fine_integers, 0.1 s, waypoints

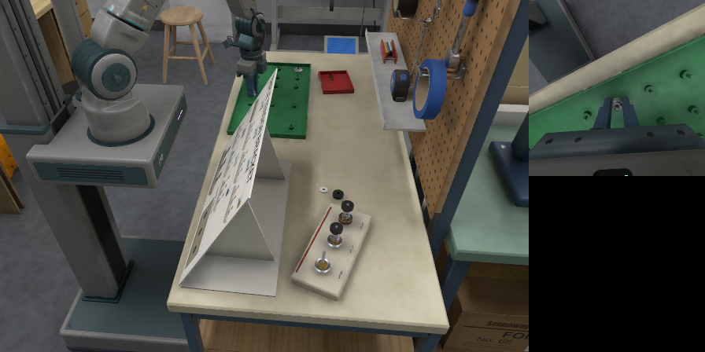R 349 352 837, 0 0 -100, 37 93 0, 17. Base. Camera 504 -848 1546, -8 74 -66, 100 9 -1
34857,35227,83699,-5849,-30832,0,1694,0,0,0

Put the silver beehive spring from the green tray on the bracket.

34857,35227,84699,-5787,-30862,21,864,-5,-2,4
